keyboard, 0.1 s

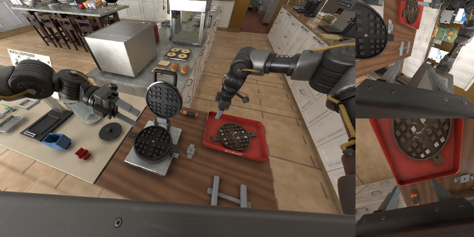R 229 492 449, -7 100 3, -31 1 -95, 80. L -150 317 255, 85 44 -29, 42 -90 -14, 70. Base. Camera 1468, 0 78 63, 100 0 0

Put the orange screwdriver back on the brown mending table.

R> a3 r8 s16
